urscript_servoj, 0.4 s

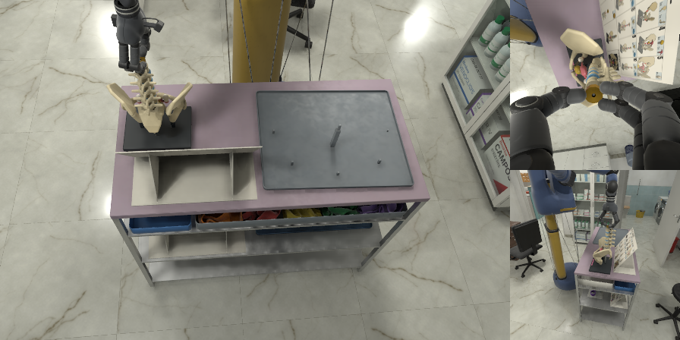R joints 63 130 -76 118 -76 11 135, 179 -829 1252, 0 0 -100, 60 -80 0, 19, tips 0 -25 159, 15 16 160, -15 16 160. Torso joints 945. Base. Camera 1012 -1221 2159, -34 38 -86, 67 74 6
servoj([1.1075, 2.2606, -1.3195, 2.0679, -1.3262, 0.1889, 2.3641])
rq_move(223)
set_thumb([0.000, -0.025, 0.159])
set_index([0.015, 0.016, 0.160])
set_middle([-0.015, 0.016, 0.160])
set_torso([0.945])
set_base([0.000, 0.000, 0.0000])

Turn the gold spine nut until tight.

servoj([1.0087, 2.2777, -1.3086, 2.0738, -1.2365, 0.2137, 2.7820])
rq_move(248)
set_thumb([0.000, -0.018, 0.155])
set_index([0.015, 0.009, 0.157])
set_middle([-0.015, 0.008, 0.157])
set_torso([0.946])
set_base([0.000, 0.000, 0.0001])
